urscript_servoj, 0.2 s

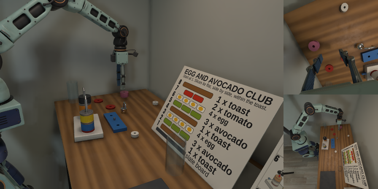R joints -7 50 -12 71 10 62 21, 639 1 103, -2 0 -100, -45 -89 1, 68. Torso joints 405. Base. Camera -108 -864 452, 68 65 -34, 69 -73 1
servoj([-0.1225, 0.8693, -0.2076, 1.2351, 0.1749, 1.0760, 0.3660])
rq_move(129)
set_torso([0.405])
set_base([0.000, 0.000, 0.0000])

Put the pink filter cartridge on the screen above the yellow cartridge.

servoj([-0.1419, 1.0269, -0.1977, 0.9771, 0.1821, 1.1600, 0.4285])
